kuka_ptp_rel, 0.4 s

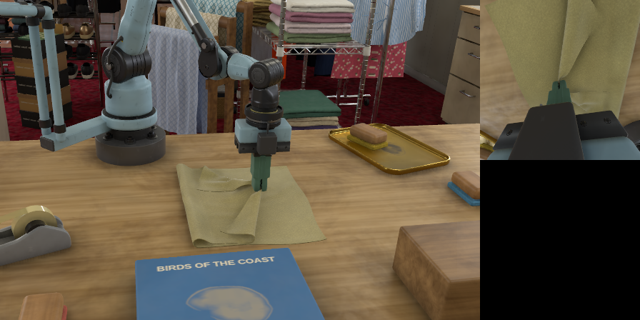R joints 3 22 138 0 90 42, 359 -23 42, 0 -1 -100, -71 -70 0, 2. Camera 808 -797 495, -49 77 -41, 83 55 4

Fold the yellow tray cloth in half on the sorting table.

PTP_REL {A1 -4.99, A2 8.15, A3 -0.51, A4 -0.02, A5 0.00, A6 4.99}
GRIP(0.0)
